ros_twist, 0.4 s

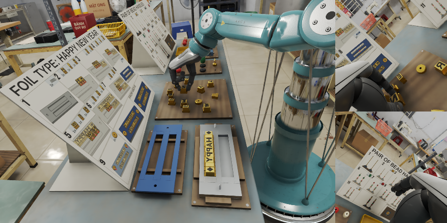R 464 -89 320, 0 0 -100, 100 0 0, 96, tips 15 -12 123, 21 106 124, 4 106 125. L 401 240 45, 0 0 -100, -98 -20 0, 6, tips 15 -31 124, 16 -60 125, 7 -44 65. Base. Camera 170 821 379, 38 -73 -56, -92 -38 -13

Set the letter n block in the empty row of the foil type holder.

right_twist: {linear: {x: 0.000, y: 0.000, z: 0.000}, angular: {x: 0.00, y: 0.00, z: 0.00}}
right_gripper: {position: 0.096}
right_thumb: {thumb_x: 0.000, thumb_y: 0.000, thumb_z: 0.000}
right_index: {index_x: 0.000, index_y: 0.000, index_z: 0.000}
right_middle: {middle_x: 0.000, middle_y: 0.000, middle_z: 0.000}
left_twist: {linear: {x: -0.026, y: 0.030, z: 0.010}, angular: {x: 0.00, y: 0.00, z: 0.00}}
left_gripper: {position: 0.000}
left_thumb: {thumb_x: 0.000, thumb_y: 0.000, thumb_z: 0.000}
left_index: {index_x: 0.000, index_y: 0.000, index_z: 0.000}
left_middle: {middle_x: 0.000, middle_y: 0.000, middle_z: 0.000}
cmd_vel: {linear: {x: 0.000, y: 0.000}, angular: {z: 0.000}}
